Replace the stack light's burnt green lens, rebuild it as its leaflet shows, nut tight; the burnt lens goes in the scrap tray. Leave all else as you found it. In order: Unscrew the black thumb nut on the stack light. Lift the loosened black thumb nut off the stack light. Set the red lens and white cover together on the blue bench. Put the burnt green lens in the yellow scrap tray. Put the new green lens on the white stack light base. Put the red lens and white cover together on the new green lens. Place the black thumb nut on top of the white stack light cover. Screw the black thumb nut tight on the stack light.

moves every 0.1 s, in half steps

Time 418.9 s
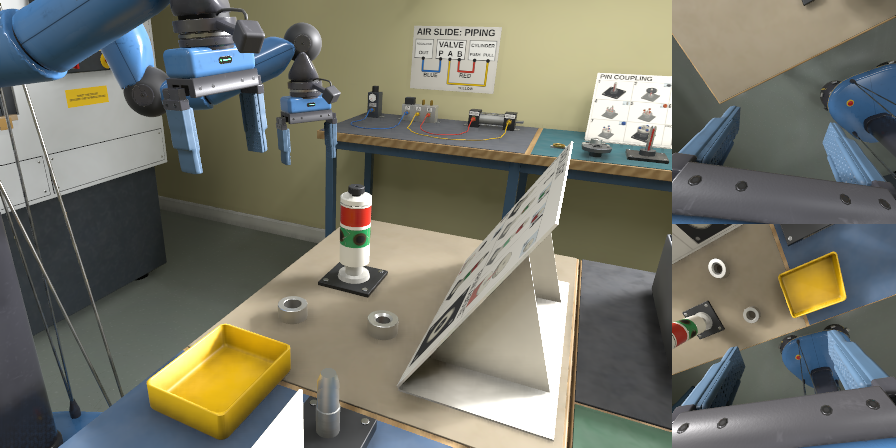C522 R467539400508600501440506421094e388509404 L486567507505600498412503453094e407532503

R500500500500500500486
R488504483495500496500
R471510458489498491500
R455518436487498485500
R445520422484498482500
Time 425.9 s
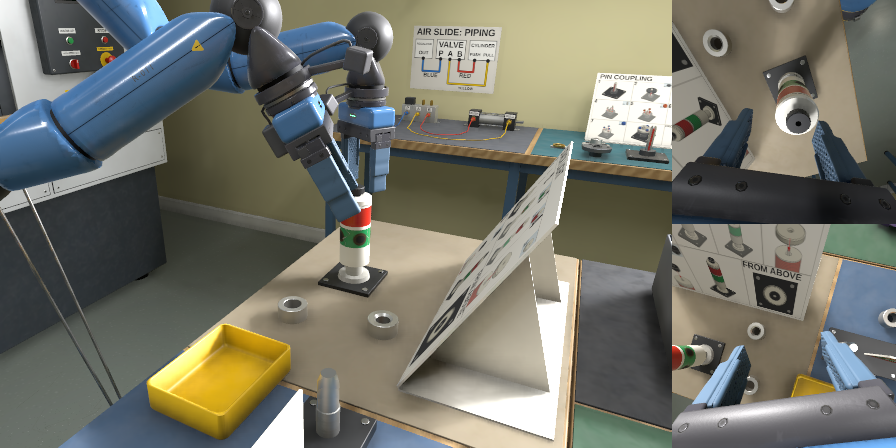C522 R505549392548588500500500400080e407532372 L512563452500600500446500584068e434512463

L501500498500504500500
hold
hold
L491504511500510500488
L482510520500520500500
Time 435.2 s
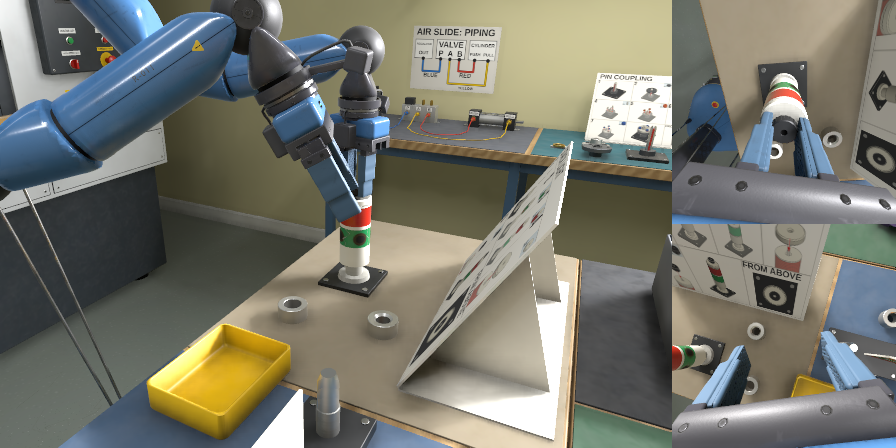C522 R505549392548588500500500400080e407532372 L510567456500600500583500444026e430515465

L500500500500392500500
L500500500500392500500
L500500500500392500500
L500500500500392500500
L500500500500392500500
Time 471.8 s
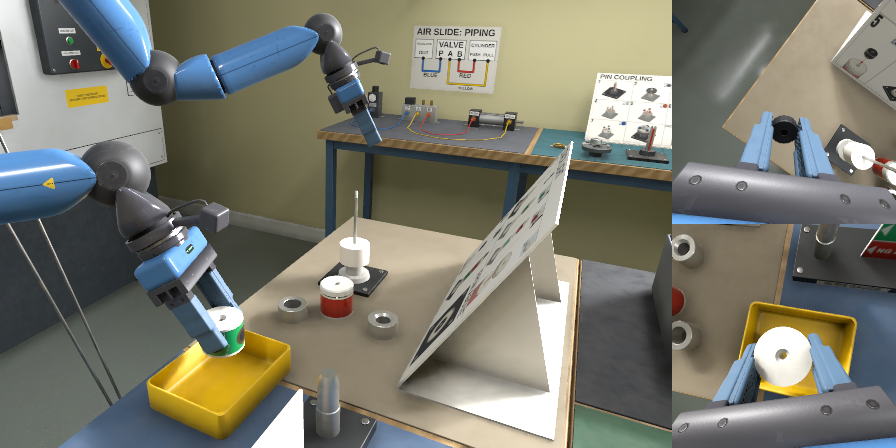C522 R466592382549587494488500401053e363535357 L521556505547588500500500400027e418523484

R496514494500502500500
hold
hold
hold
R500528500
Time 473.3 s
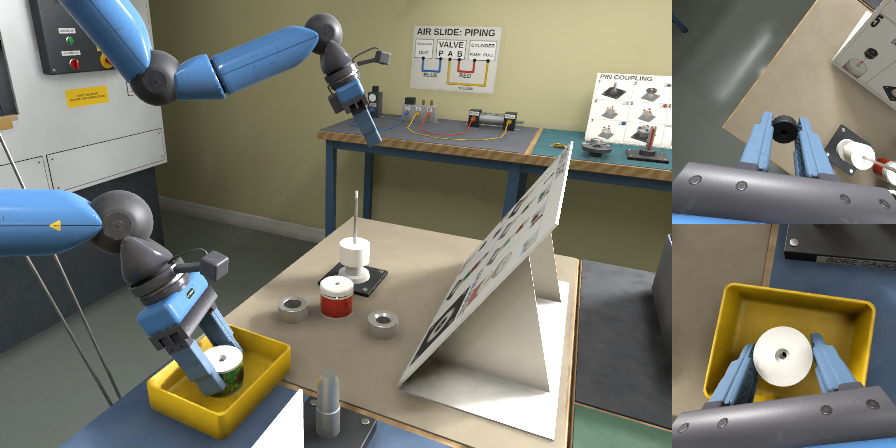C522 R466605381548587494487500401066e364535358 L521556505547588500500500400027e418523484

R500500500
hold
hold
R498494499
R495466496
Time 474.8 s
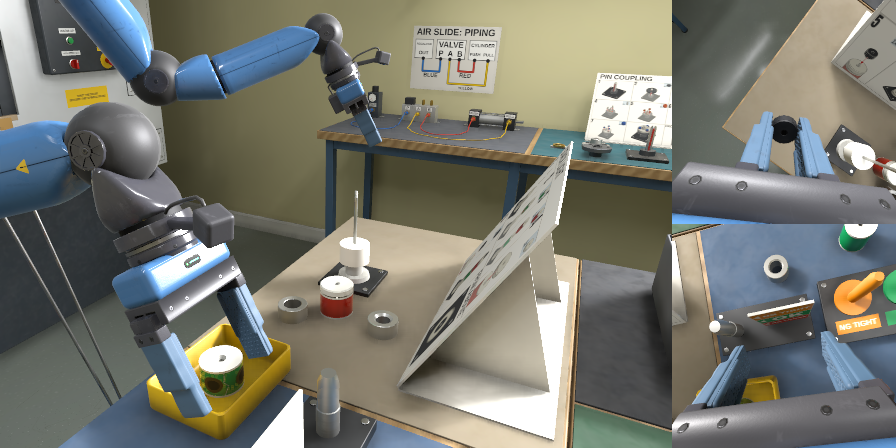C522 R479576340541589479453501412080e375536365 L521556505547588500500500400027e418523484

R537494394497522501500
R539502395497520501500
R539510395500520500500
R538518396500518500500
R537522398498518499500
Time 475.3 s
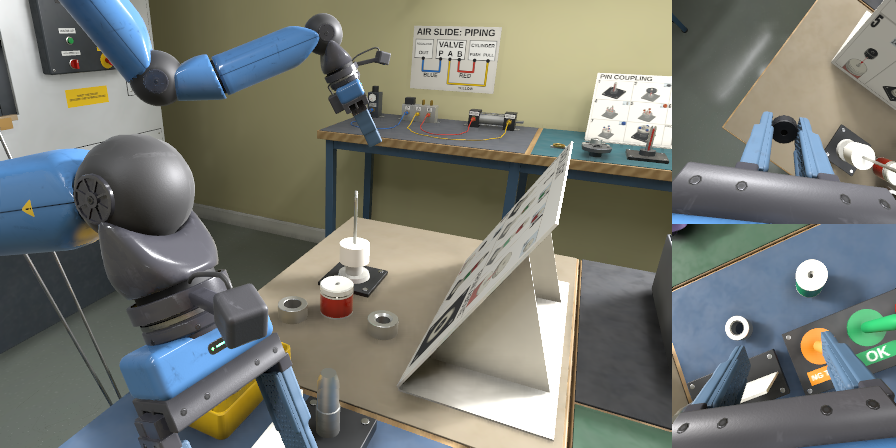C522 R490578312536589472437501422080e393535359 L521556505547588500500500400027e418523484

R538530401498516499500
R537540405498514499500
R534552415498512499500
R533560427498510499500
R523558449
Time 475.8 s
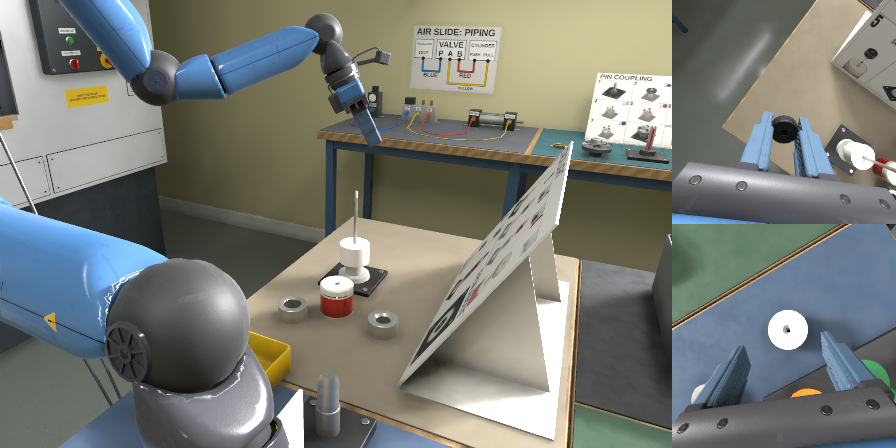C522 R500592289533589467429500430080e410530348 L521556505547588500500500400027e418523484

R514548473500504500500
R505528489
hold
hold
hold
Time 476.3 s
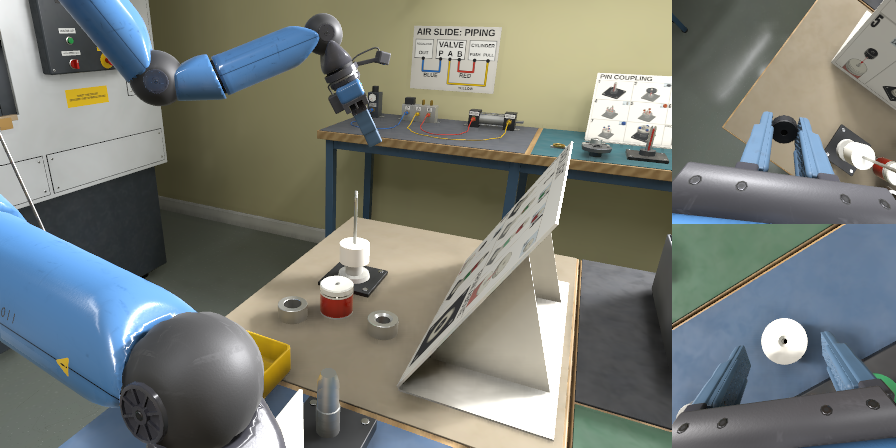C522 R501597287532589467428500430080e414528345 L521556505547588500500500400027e418523484

R505520494
R513542486
R510542487
R506532492
R503516497
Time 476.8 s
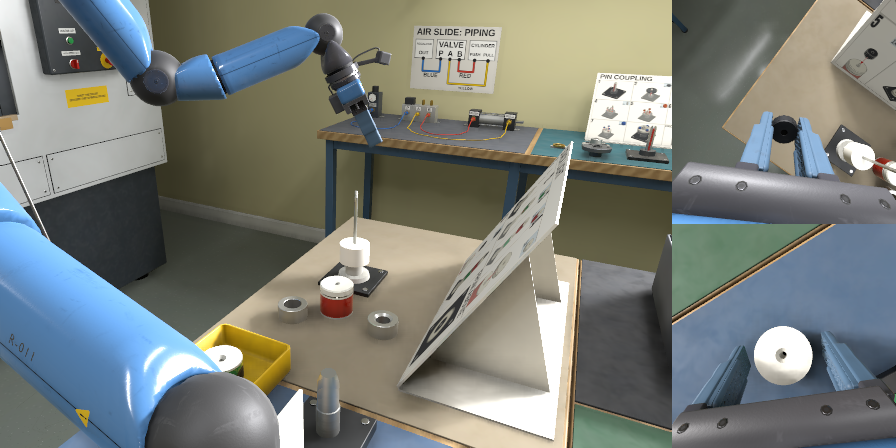C522 R503606284532589467428500431080e419525341 L521556504547589500500500400027e418523484

hold
hold
hold
R500500500500500500460
R500500500500500500460
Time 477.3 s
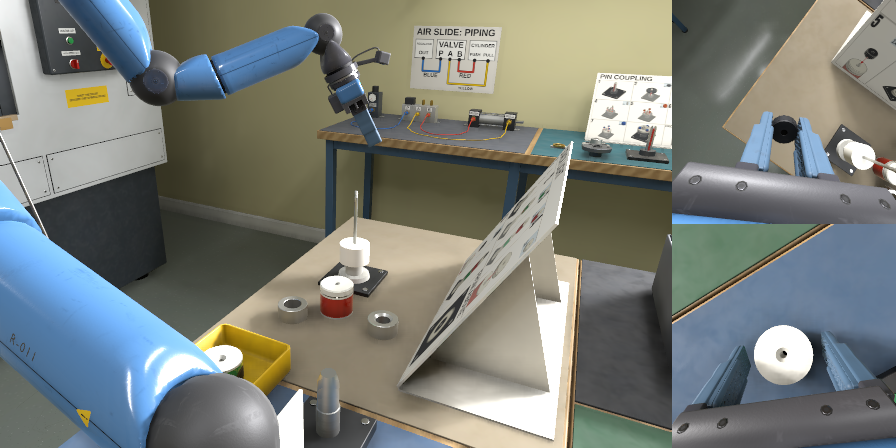C522 R503606284532589467428500431080e420524341 L521556505547588500500500400027e418523484

R500500500500500500460
hold
R498498499500500500460
R500498500500500500460
R500500500500500500490
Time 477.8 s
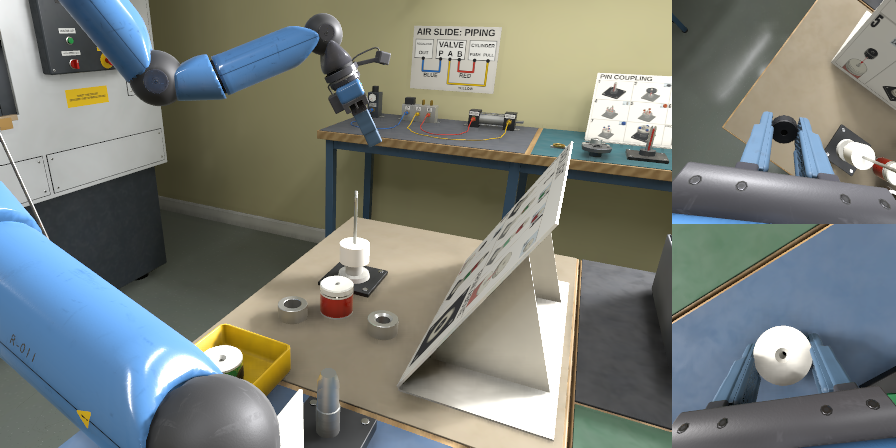C522 R503606284532589467428500431054e420524341 L521556505547588500500500400027e418523484

R500500500498500499490
R500494500500500500490
R500472504500498500500
R501448513500496500500
R500442544502492501500
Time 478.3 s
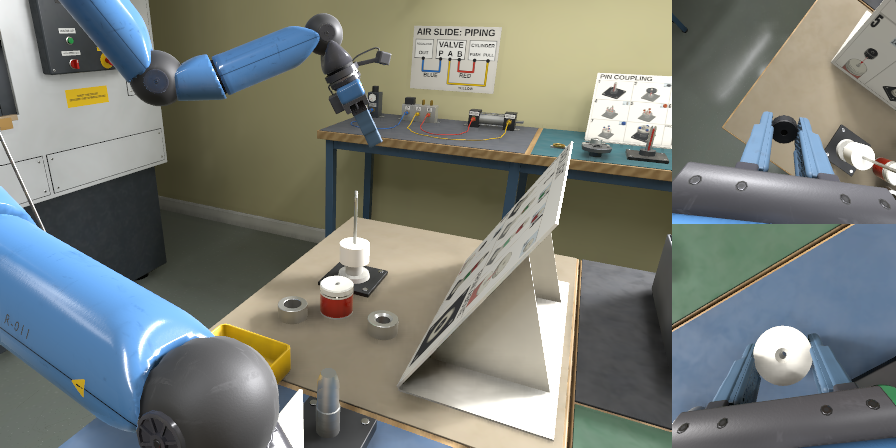C522 R503598287533589468430500429053e417526343 L521556504547589500500500400027e418523484

R505444572502488501500
R505456590501484503500
R506466597501482503500
R507472600502482501500
R508474603502480501500
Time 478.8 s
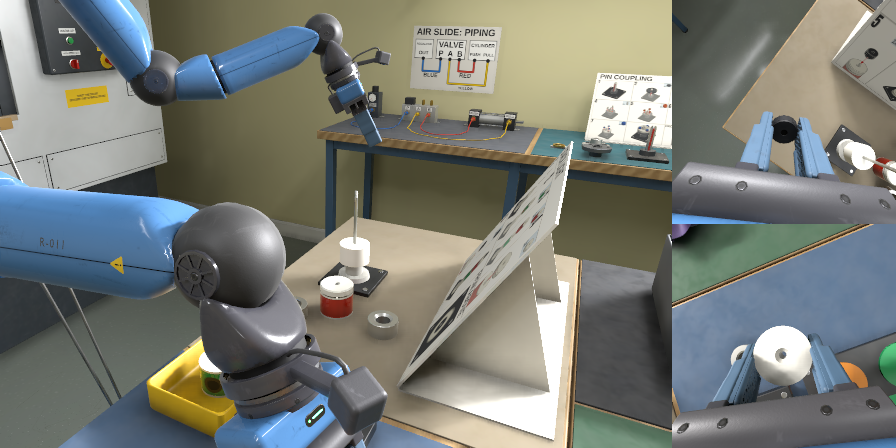C522 R504587313536589474442500419053e408531353 L521556505547588500500500400027e418523484

R508474603502478501500
R506474604502478501500
R506474604501478503500
R508476604501478503500
R508476604502476501500
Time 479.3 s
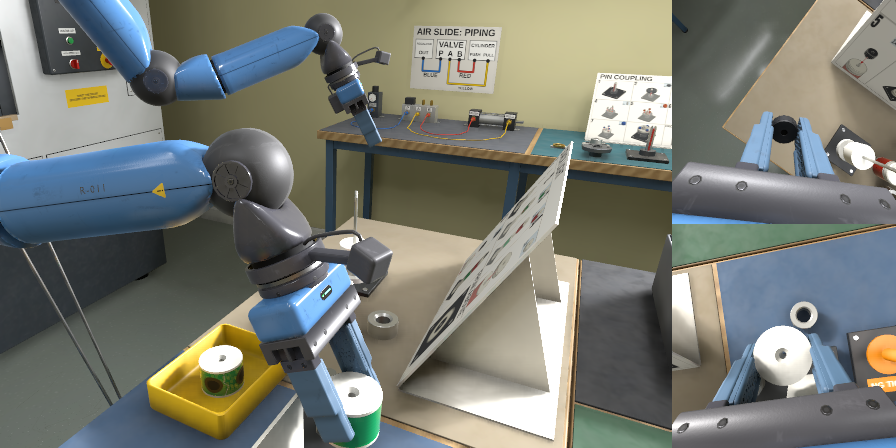C522 R506580341540590482460499408053e404533361 L521556505547588500500500400027e418523484

R506476604502476501500
R507476602502476501500
R508474603502476501500
R508474604500476500500
R508476604500476500500
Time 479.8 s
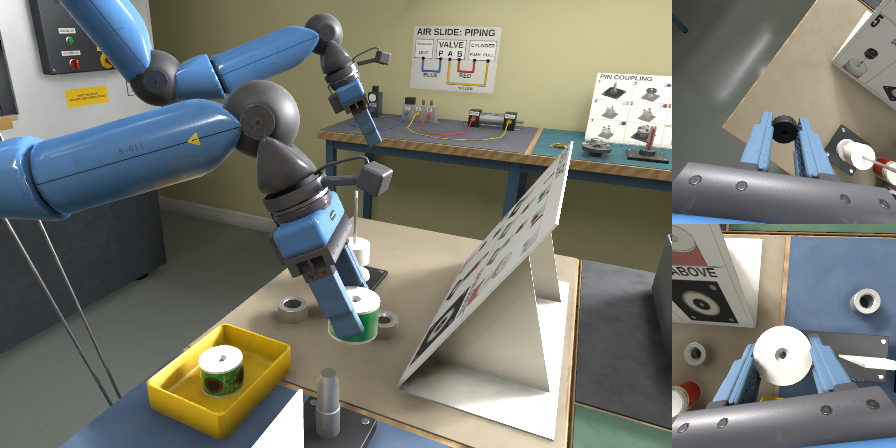C522 R507573370542590492482499402053e404533366 L521556505547588500500500400027e418523484

R506476604502476501500
R506476604503478499500
R508476604501478498500
R507476602500478500500
R505476601500478500500
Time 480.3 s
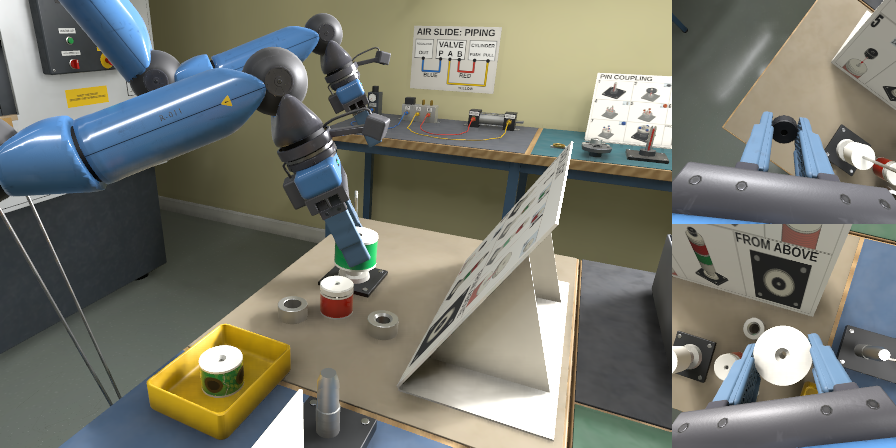C522 R508567399543590501504499400053e408532373 L521556505547588500500500400027e418523484

R506478604503478499500
R506476604503478499500
R506476604501480498500
R507478602501482498500
R505478601501482498500
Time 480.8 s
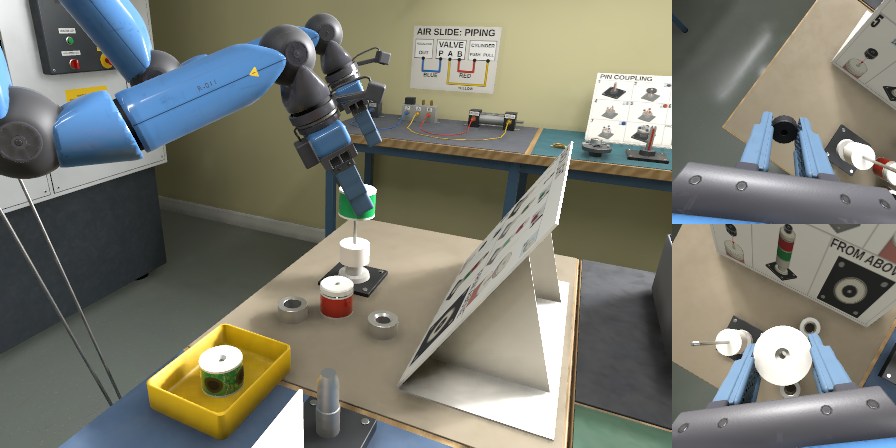C522 R510561428543589510523500403053e416527383 L521556505547588500500500400027e418523484

R504478603501482498500
R504478603501482498500
R505484596501484498500
R505492586503486499500
R502506558503490499500
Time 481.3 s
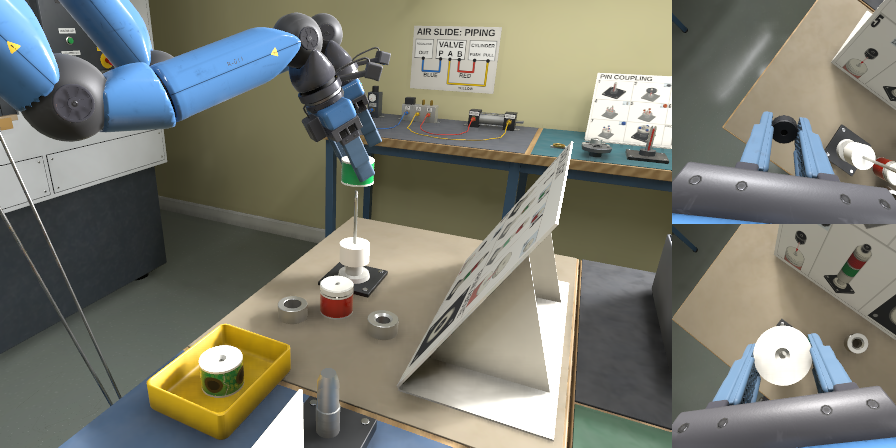C522 R510557454543589517537500407053e423520395 L521556505547588500500500400027e418523484

R500518529
R500514509
hold
hold
R498500499
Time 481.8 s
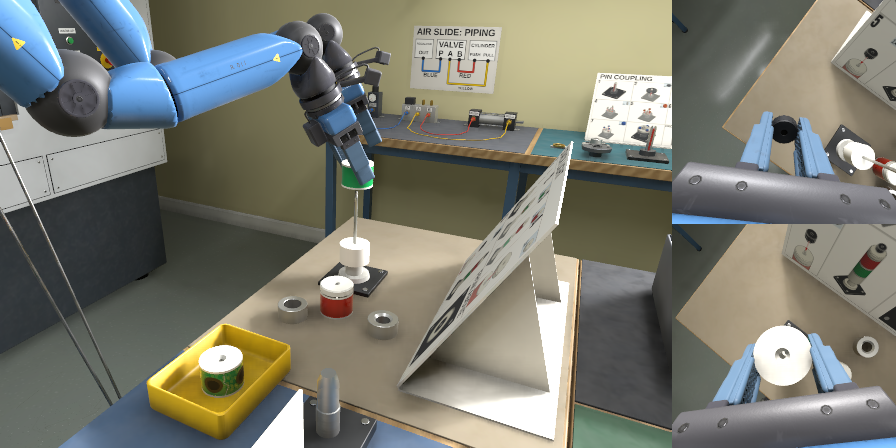C522 R511560456543589518538500408053e423519397 L521556505547588500500500400027e418523484

R500502500
R500514500
R498526499
R498538499
R498544499
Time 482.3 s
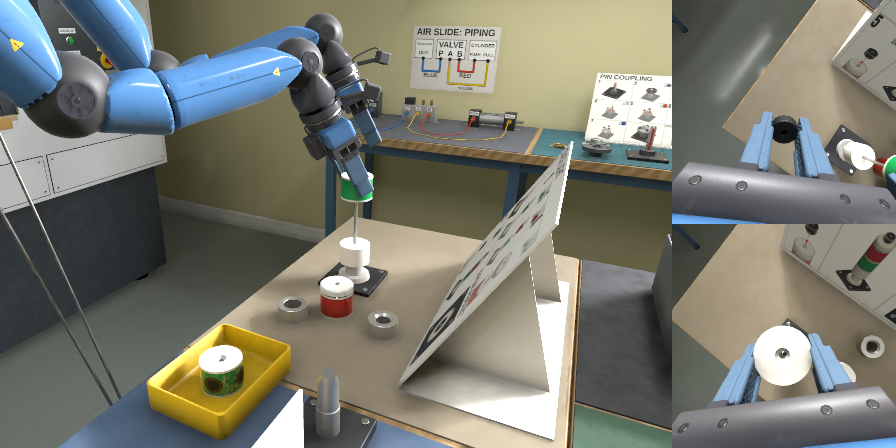C522 R510567456543589518538500407053e423519397 L521556505547588500500500400027e418523484

R500558500
R500568500
R500568500
R500562500
R500546500
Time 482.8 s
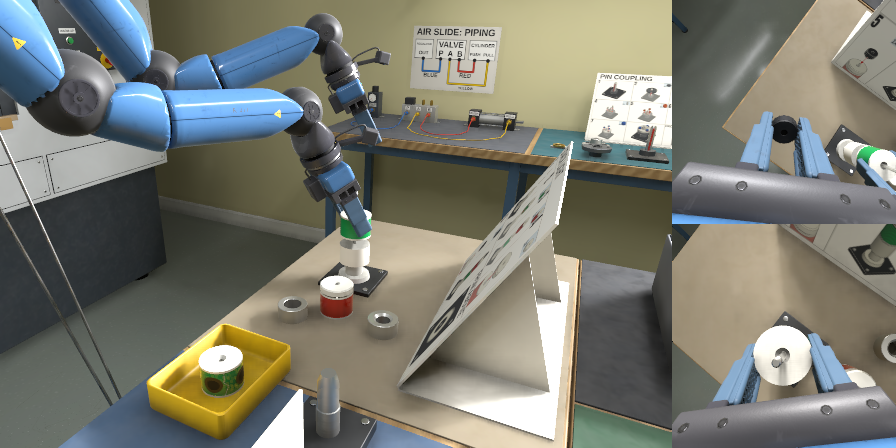C522 R510584456543589518538500407053e423519397 L521556505547588500500500400027e418523484

R500530500
R500516500
hold
hold
R500500500500500500527
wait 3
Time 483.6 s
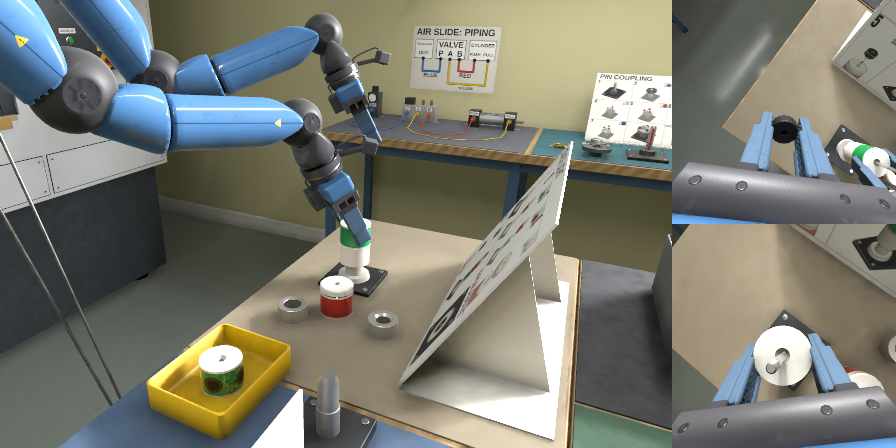C522 R510587456543589518538500407053e424518398 L521556505547588500500500400027e418523484

hold
hold
hold
hold
R496496498
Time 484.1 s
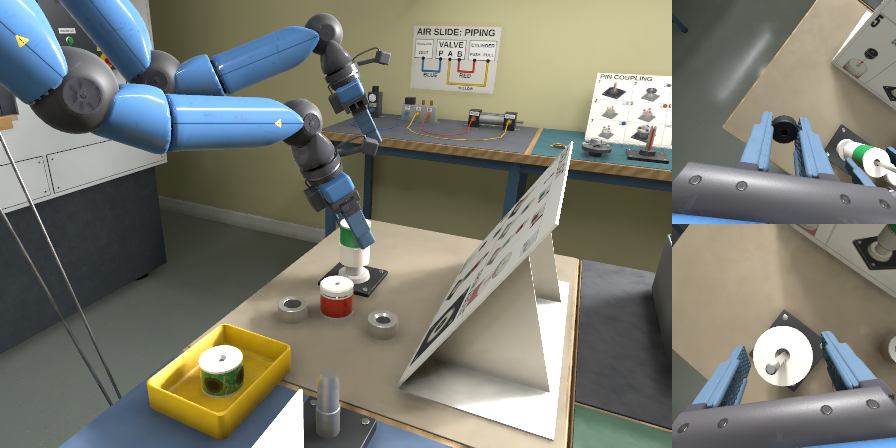C522 R511587456543589518538500407080e424518398 L521556505547588500500500400027e418523484

R480482491
R463470481
R453472463501502498500
R452484445502504496500
R464504429500508496500
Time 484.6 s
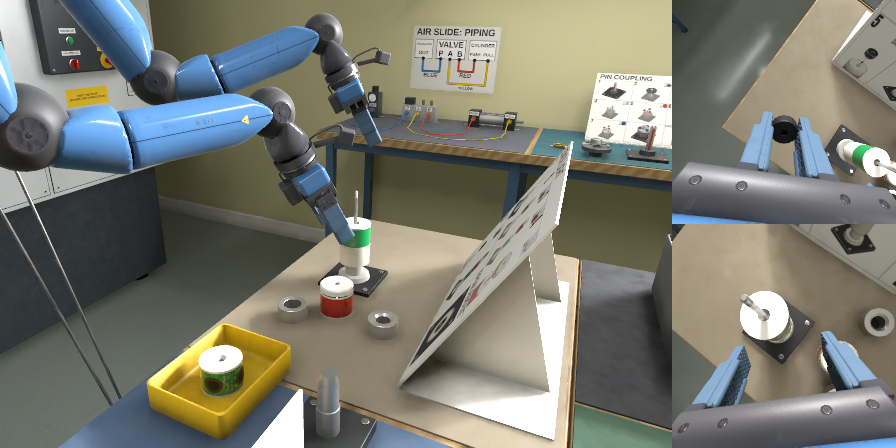C522 R500582446545588518536500407080e412527389 L521556505547588500500500400027e419523484

R480522418500512496500
R494538421502512496500
R502546433502512495500
R507544455
R506536476499504497500
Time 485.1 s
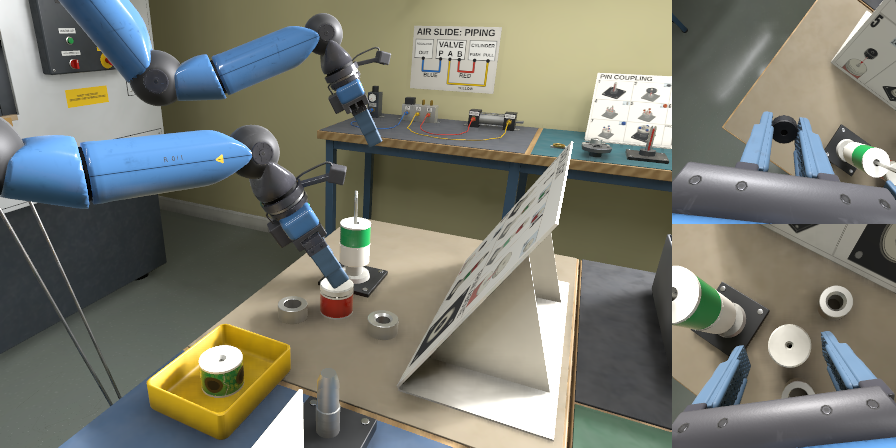C522 R500592429550586514527500404080e404532379 L521556505547588500500500400027e418523484

R503518493
R501506498
hold
hold
R504520500
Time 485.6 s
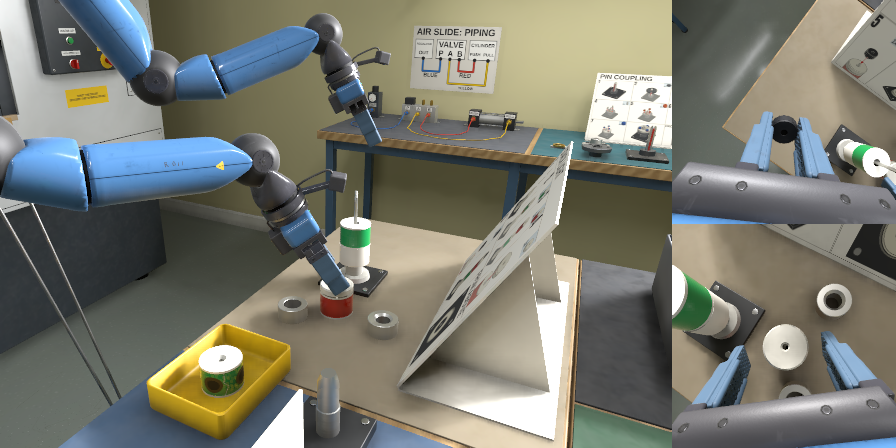C522 R501595429550585514527500404080e404532379 L521556505547588500500500400027e418523484

R510540502
R510540502
R508530501
R504516500
R500504500
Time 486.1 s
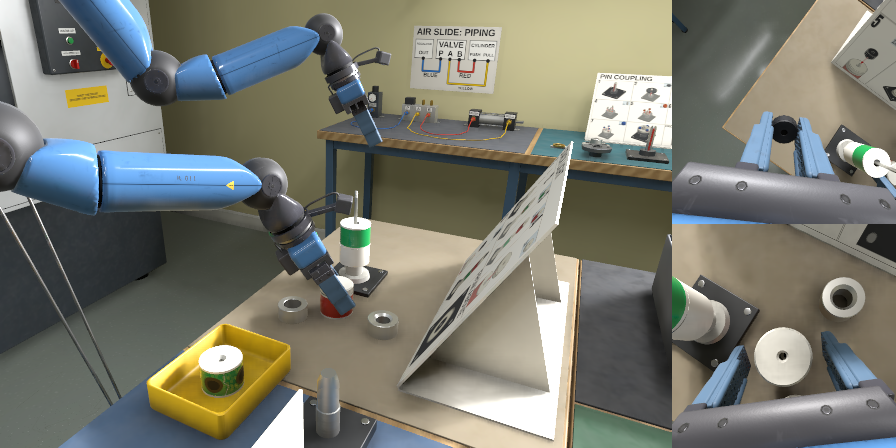C522 R503603429550586513527500404080e408531381 L521556505547588500500500400027e418523484

hold
hold
R498500499500502500460
R500500500500502500460
R500500500500500500460
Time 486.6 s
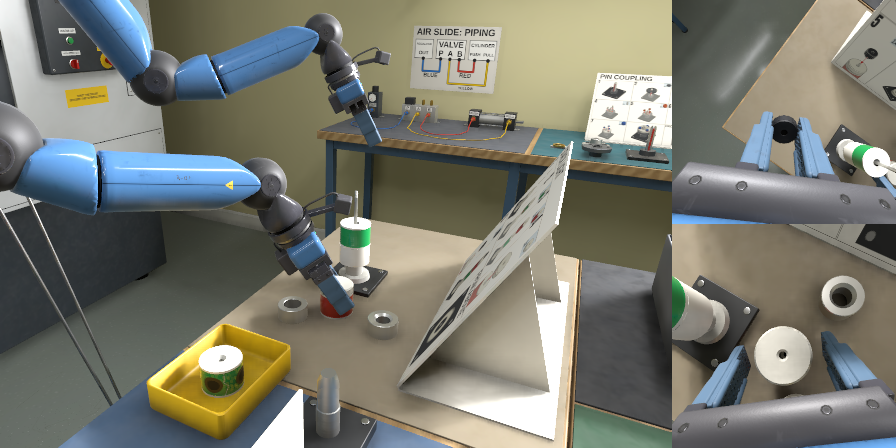C522 R503603429550585513526500403078e408531381 L521556505547588500500500400027e418523484

R500498500
R500498500500500500460
R500500500500500500460
R500494500500500500490
R500468500500500500490
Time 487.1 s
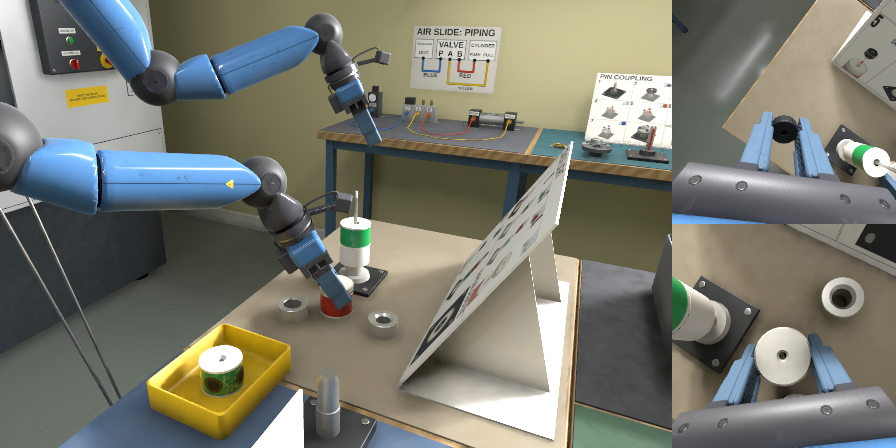C522 R503602429550586513526500403054e408531381 L521556505547588500500500400027e418523484

R501440503500498500490
R502418505
R502406510500498500500
R505402518499496502500
R510404526499496502500
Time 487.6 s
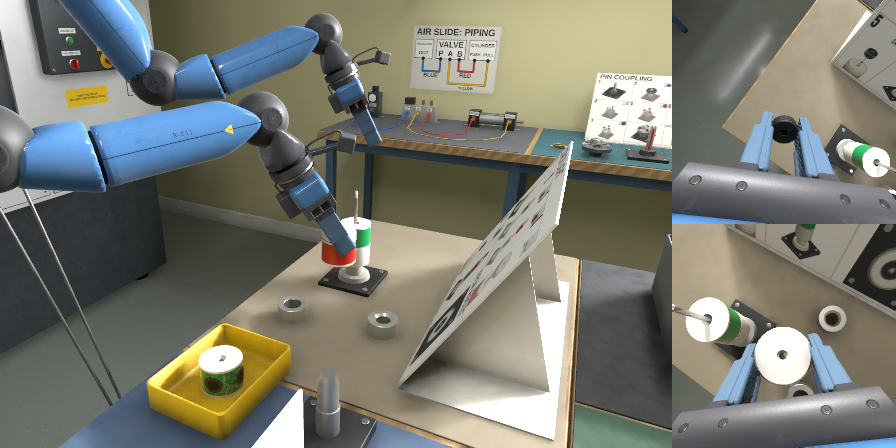C522 R504577432549586515529500404054e407531380 L521556505547588500500500400027e419523484

R513408539500494500500
R515414549500492500500
R519422559500492500500
R522432567500492500500
R521452571500492500500
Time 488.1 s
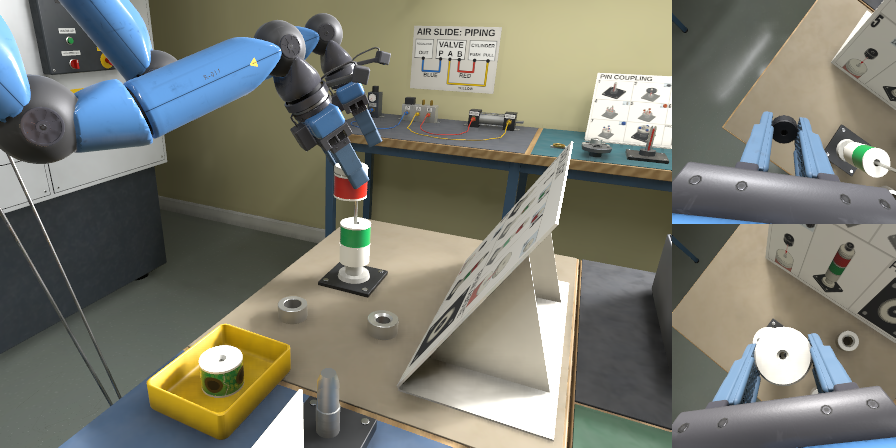C522 R509556448548586518535500406054e416525390 L521556505547588500500500400027e418523484

R519472566501494498500
R513496545501496498500
R505514522503496499500
R501512507
R498504499500500500500
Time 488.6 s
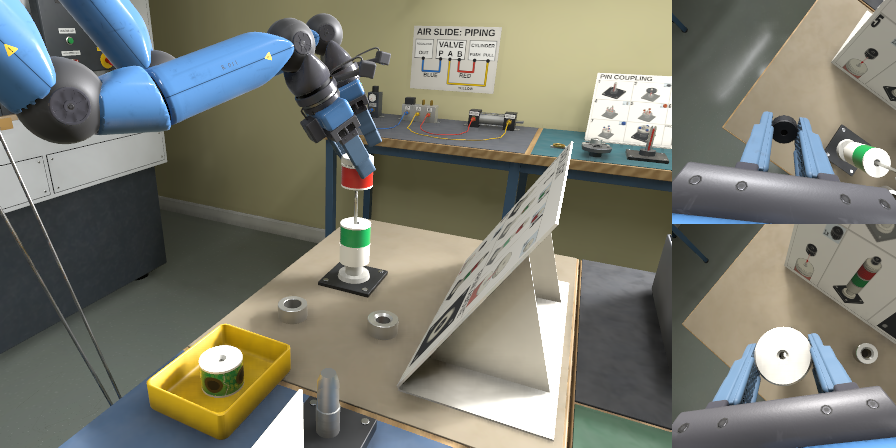C522 R511557456548585520538500408054e421521396 L521556505547588500500500400027e418523484

hold
hold
R500512500
R500526500
R498534499
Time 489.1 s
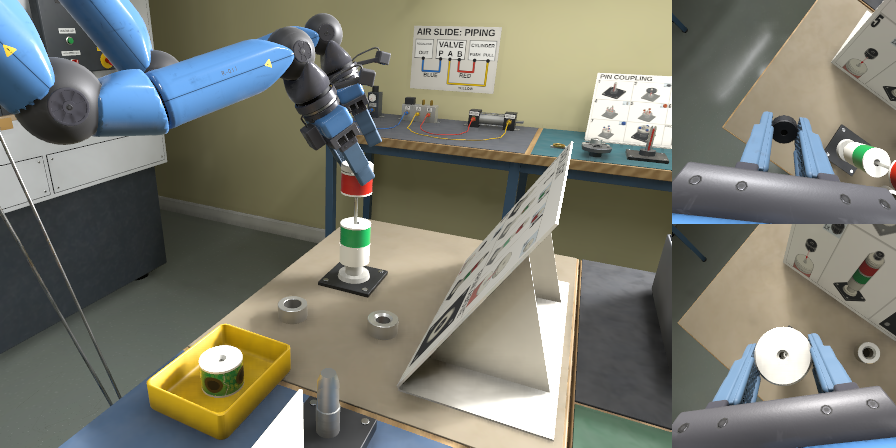C522 R511561456548586520538500408054e421521396 L521556505547588500500500400027e418523484

R498538499
R500546500
R500552500
R498544499
R498528499
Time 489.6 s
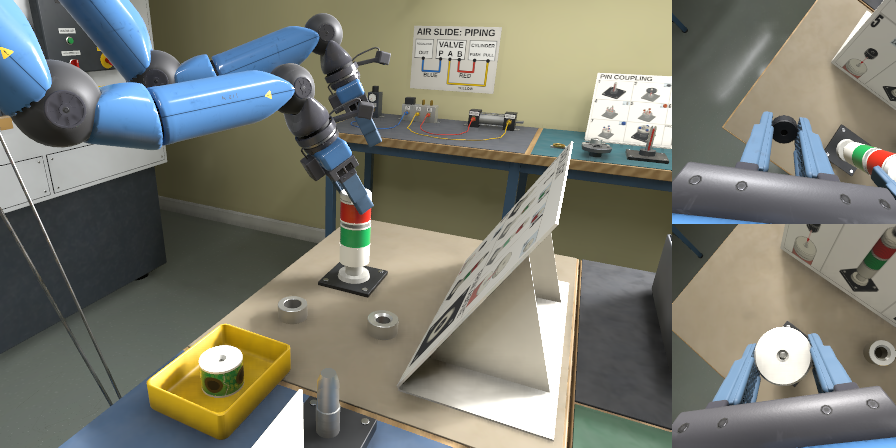C522 R511573456548585520538500408054e420521395 L521556505547588500500500400027e418523484

R498514499
hold
hold
R500500500500500500526
hold
hold
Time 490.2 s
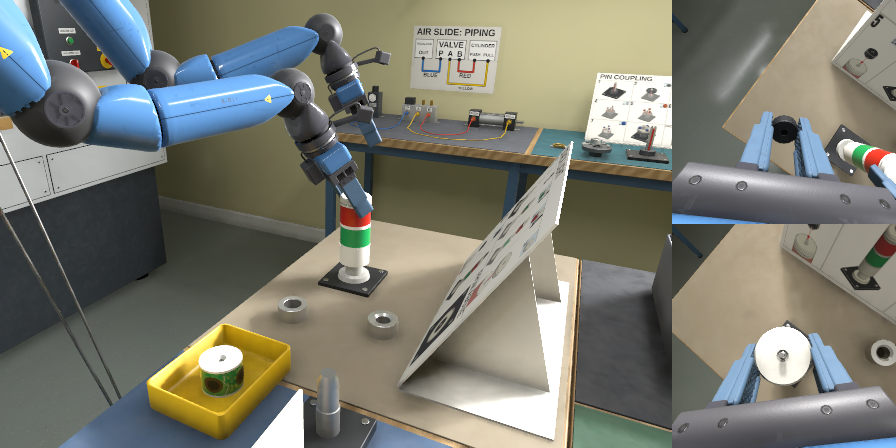C522 R511574456548585520538500408062e420521395 L521556505547588500500500400027e418523484

hold
hold
hold
R495484496 L496500485501504503500
R486456487500502500500 L490500458500508511500
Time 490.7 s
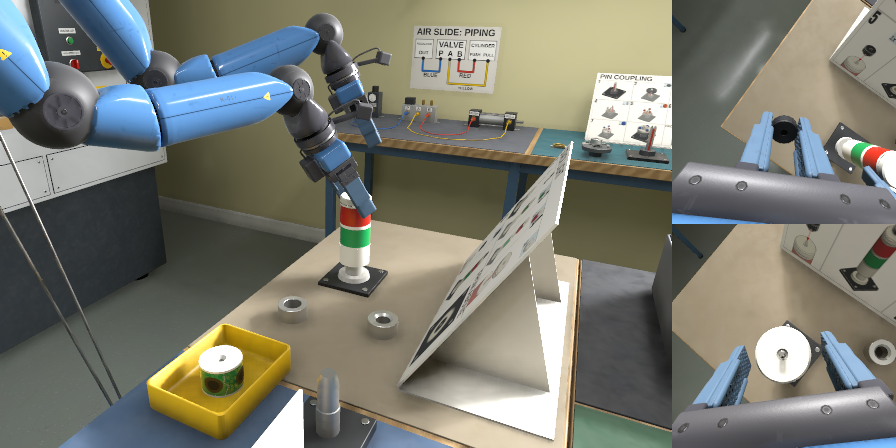C522 R510572456548585520538500408080e419522395 L520556502545589499498500400027e419523483

R483442466500506500500 L482502433501512518500
R489446436499510502500 L480502414503516523500
R498460411499514502500 L478504407502516525500
R508476396499518502500 L477504404504516526500
R513490389499520502500 L477506406504518526500
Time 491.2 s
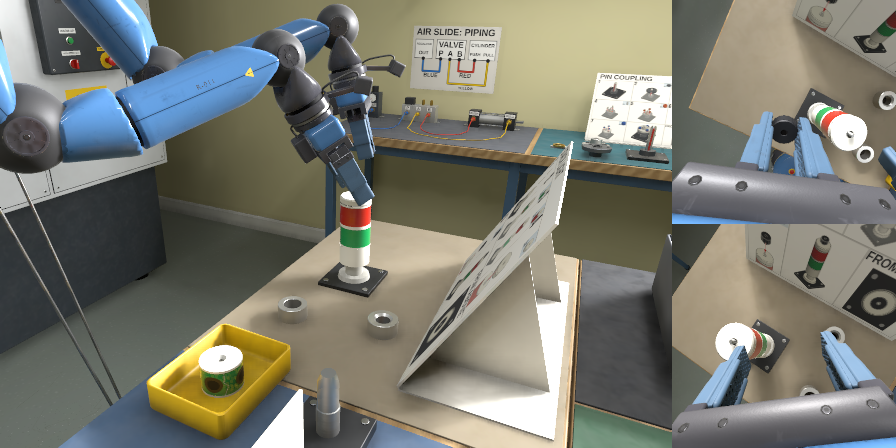C522 R509560434549586514526500403080e415527386 L515557478523597497483501401027e423521476

R514496388499520502500 L478506409504518526500
R513500389499520502500 L478510413506518525500
R514500392500522500500 L478514418507516523500
R511502404500518500500 L482520437504512520500
R506500428498514499500 L490524463503508512500
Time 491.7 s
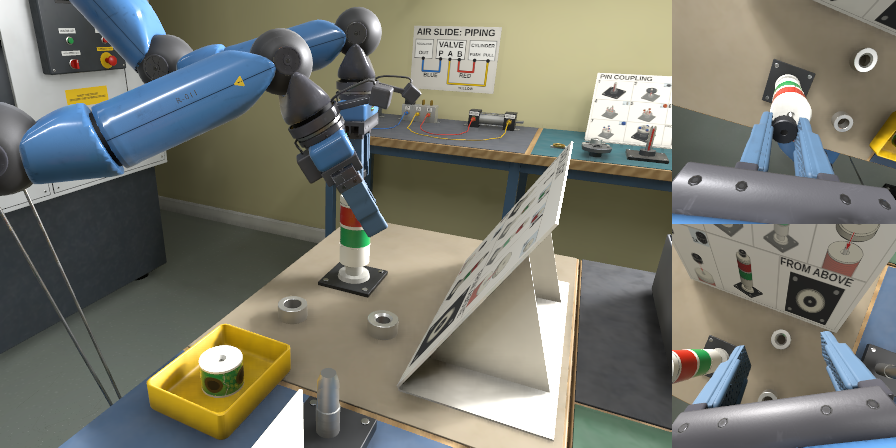C522 R513560406550586505509501400080e412530376 L510562457502600500469500405027e430516466

R502500457497508501500 L496522485501504507500
R501500483 L497510497
hold
hold
hold
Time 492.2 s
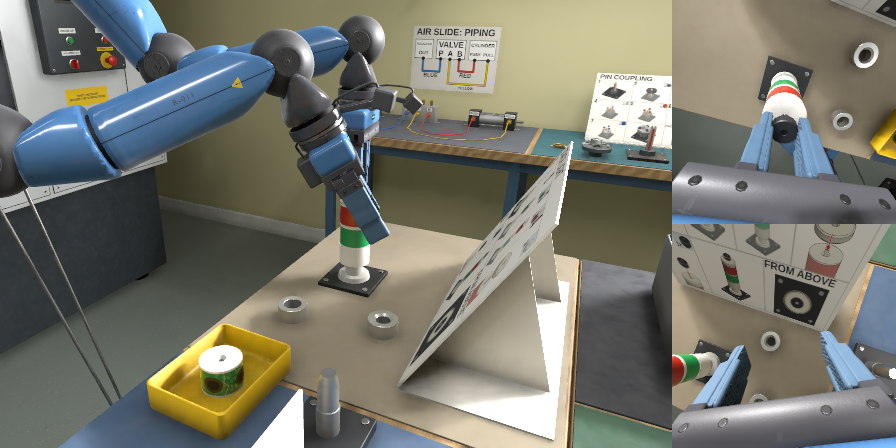C522 R514561402550586503506500400080e412530375 L509564456500600500468500405027e431515465

L500506500
L500514500
L500516500
L500512500500508500500
L500506500500546500500
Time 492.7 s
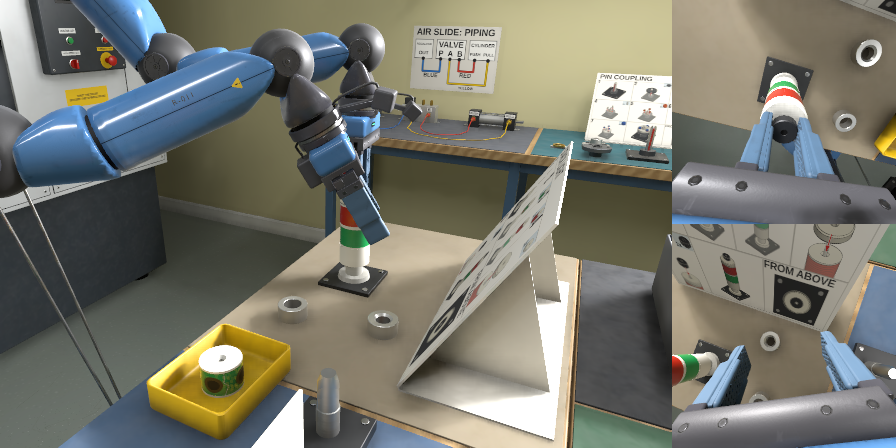C522 R514561402550586503506500400080e412530375 L510567456500600500461500408027e431515465

L500502500500588500500
L500502500500606500500
L500502500500608500500
L500502500500608500500
L500502500500610500500
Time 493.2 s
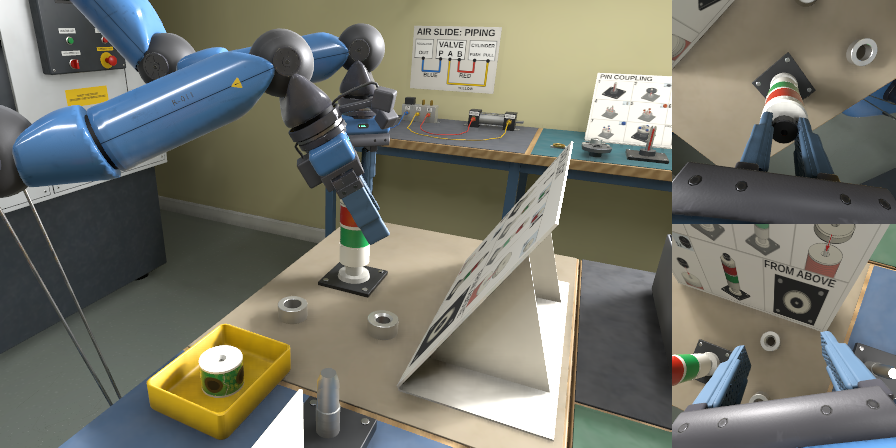C522 R514561402550586503506500400080e412530375 L510567456500600500401500483027e431515465

L500502500500610500500
L500502500500608500500
L500502500500608500500
L500502500500610500500
L500502500500610500500
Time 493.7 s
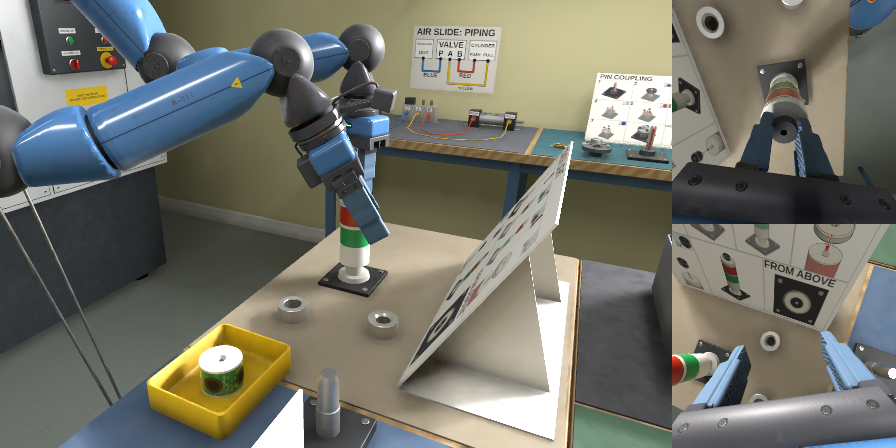C522 R514561402550586503506500400080e412530375 L510567456500600500437500578027e431515465

L500502500500608500500
L500502500500608500500
L500502500500608500500
L500502500500608500500
L500502500500610500500
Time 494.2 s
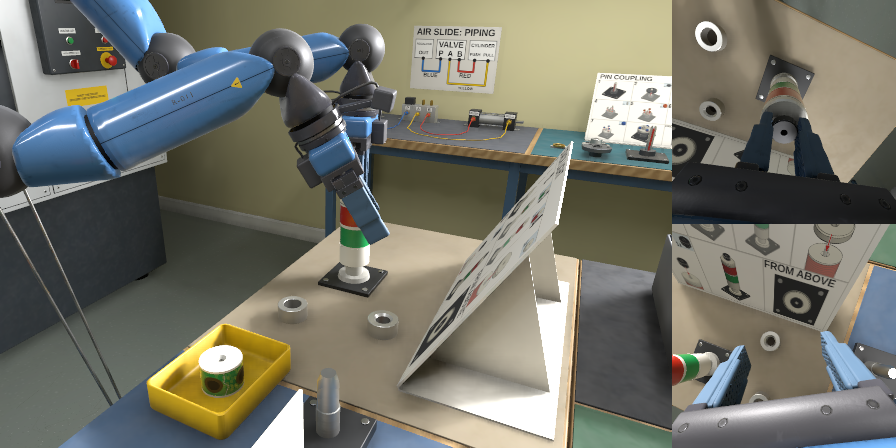C522 R514560402550586503506500400080e412530375 L510567456500600500535500594027e431515465

L499502502500610500500
L499502502500608500500
L499500502500608500500
L499500502500608500500
L500498500500608500500
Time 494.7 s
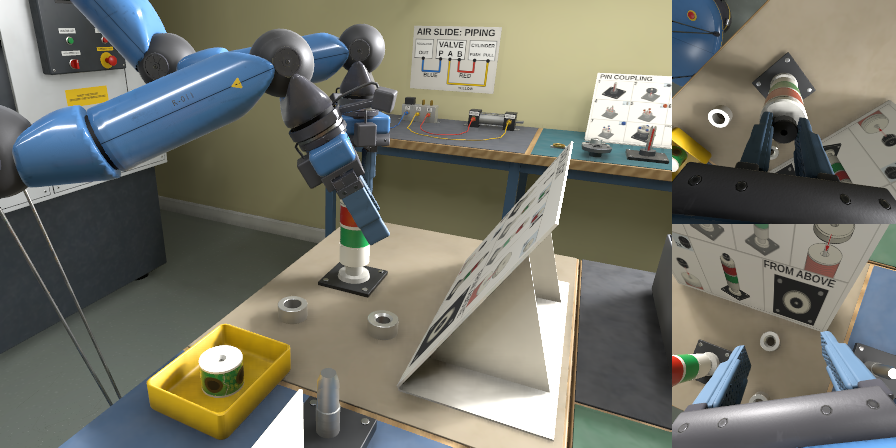C522 R514561402550586503506500400080e412530375 L510567455500600500599500517027e431515465

L500498500500608500500
L499496502500610500500
L499496502500610500500
L499494502500608500500
L500494500500608500500
